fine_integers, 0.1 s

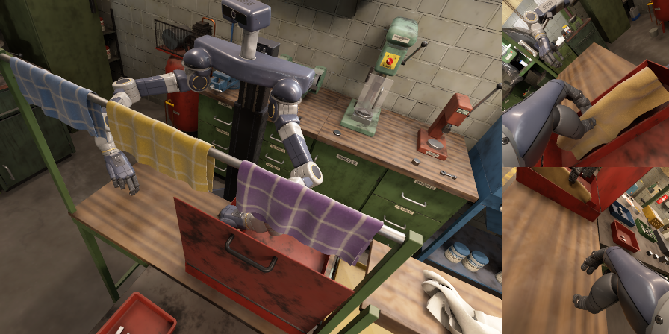R 585 -154 104, 0 0 -100, 37 93 0, 47, tips 15 16 124, 23 78 125, 7 78 125, -10 40 66, -21 39 60. L 540 237 98, -2 -21 -98, 10 97 -21, 10, tips 18 -33 124, 23 -57 125, 10 -58 126, -10 -43 56, -22 -42 51. Base. Camera 1052 449 873, -71 -24 -66, -44 89 15
58458,-15429,10405,5872,30850,34,4731,1476,1585,12409,2350,7827,12506,654,7805,12529,-1000,4013,6600,-2150,3898,5973,54000,23750,9766,-1576,-31109,3264,994,1783,-3255,12412,2318,-5747,12546,982,-5752,12583,-1006,-4273,5581,-2186,-4151,5095,0,0,0

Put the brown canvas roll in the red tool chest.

58432,-15448,10416,5871,30854,49,4798,1459,1584,12411,2374,7790,12492,656,7799,12533,-1034,4020,6617,-2133,3906,5973,54037,24255,8713,-1548,-31116,3247,0,1921,-6451,11002,2087,-4313,11955,553,-4103,11741,-1024,-4286,5560,-2147,-4150,5095,-20,2,0
